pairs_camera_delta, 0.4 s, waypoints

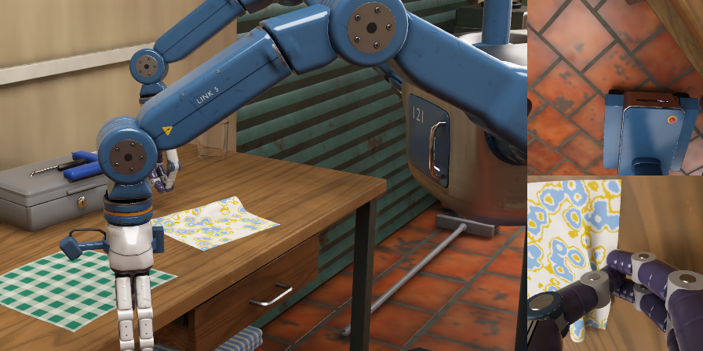R -193 18 1667, 13 98 12, -65 -1 76, 0, tips 0 -1 143, 12 2 145, -12 3 145. L -166 193 1066, -1 96 29, -22 -29 93, 126, tips 0 75 145, 12 -74 147, -12 -74 147. Camera 567, 1 -96 -29

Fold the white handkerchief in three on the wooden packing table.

R: position x=+10 y=-7 z=+6 rotation rx=+0.8 ry=-0.1 rz=-0.1 thumb thumb_x=+0 thumb_y=-3 thumb_z=+0 index index_x=+0 index_y=+1 index_z=+0 middle middle_x=+0 middle_y=+3 middle_z=+1 | L: position x=+0 y=+0 z=+0 rotation rx=+0.0 ry=-0.1 rz=+0.2
